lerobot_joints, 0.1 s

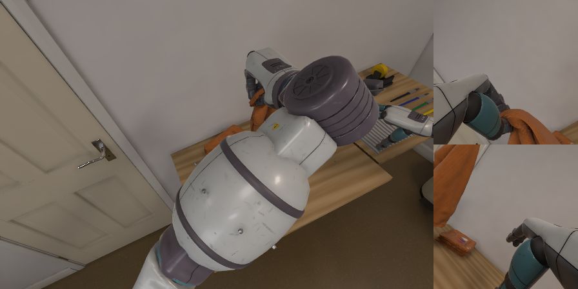R joints 78 69 -63 142 17 -51 66, 612 -136 1103, 52 23 -82, 75 33 57, 119, tips 21 -14 152, 30 130 154, 6 130 154. L joints 110 61 -46 131 53 -96 58, 636 256 1406, 50 4 -87, -86 -6 -50, 0, tips 22 -43 154, 30 -63 155, 11 -61 155. Torso joints 480. Base. Camera 264 429 1734, 64 -9 -77, -32 -93 -16
{"right_j1.pos": 77.6, "right_j2.pos": 68.9, "right_j3.pos": -62.6, "right_j4.pos": 142.4, "right_j5.pos": 17.0, "right_j6.pos": -51.2, "right_j7.pos": 66.2, "right_grip.pos": 100, "right_thumb_x.pos": 21.4, "right_thumb_y.pos": -13.5, "right_thumb_z.pos": 151.9, "right_index_x.pos": 29.9, "right_index_y.pos": 129.7, "right_index_z.pos": 153.6, "right_middle_x.pos": 5.8, "right_middle_y.pos": 130.3, "right_middle_z.pos": 154.5, "left_j1.pos": 109.9, "left_j2.pos": 60.6, "left_j3.pos": -45.9, "left_j4.pos": 131.1, "left_j5.pos": 52.5, "left_j6.pos": -95.7, "left_j7.pos": 58.5, "left_grip.pos": 0, "left_thumb_x.pos": 22.3, "left_thumb_y.pos": -43.5, "left_thumb_z.pos": 154.1, "left_index_x.pos": 30.5, "left_index_y.pos": -62.6, "left_index_z.pos": 154.9, "left_middle_x.pos": 10.9, "left_middle_y.pos": -61.0, "left_middle_z.pos": 154.9, "t1.pos": 480.2, "forward.pos": 0.0, "left.pos": 0.0, "turn_left.pos": 0.0}

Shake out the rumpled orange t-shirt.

{"right_j1.pos": 77.6, "right_j2.pos": 68.9, "right_j3.pos": -62.6, "right_j4.pos": 142.4, "right_j5.pos": 17.0, "right_j6.pos": -51.2, "right_j7.pos": 66.2, "right_grip.pos": 100, "right_thumb_x.pos": 21.3, "right_thumb_y.pos": -13.4, "right_thumb_z.pos": 152.0, "right_index_x.pos": 30.0, "right_index_y.pos": 129.5, "right_index_z.pos": 153.6, "right_middle_x.pos": 5.7, "right_middle_y.pos": 130.2, "right_middle_z.pos": 154.5, "left_j1.pos": 109.9, "left_j2.pos": 60.6, "left_j3.pos": -45.9, "left_j4.pos": 131.1, "left_j5.pos": 52.5, "left_j6.pos": -95.7, "left_j7.pos": 58.5, "left_grip.pos": 0, "left_thumb_x.pos": 26.3, "left_thumb_y.pos": -83.7, "left_thumb_z.pos": 136.0, "left_index_x.pos": 27.7, "left_index_y.pos": -35.3, "left_index_z.pos": 142.2, "left_middle_x.pos": 7.4, "left_middle_y.pos": -48.5, "left_middle_z.pos": 147.9, "t1.pos": 480.3, "forward.pos": -0.1, "left.pos": 0.0, "turn_left.pos": 0.0}
